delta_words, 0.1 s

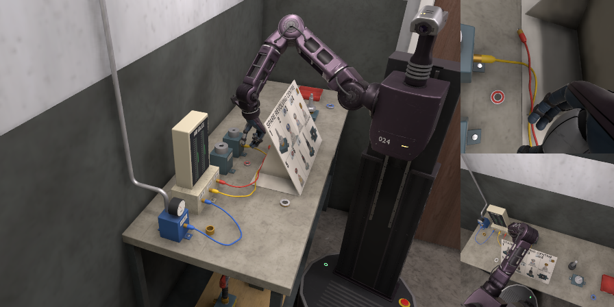R 72 746 1222, -36 89 -26, 81 44 38, 26, tips 13 20 105, 19 59 105, 5 59 105, -8 34 56, -18 33 50. Base. Camera 878, 0 54 84, 100 -1 0

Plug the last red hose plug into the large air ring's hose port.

R right 25 down 2 away 36 tipnear 1 cw 7 tipright 6 open 1t500500500i500500500m500500500r500500499l500500500 B500500500
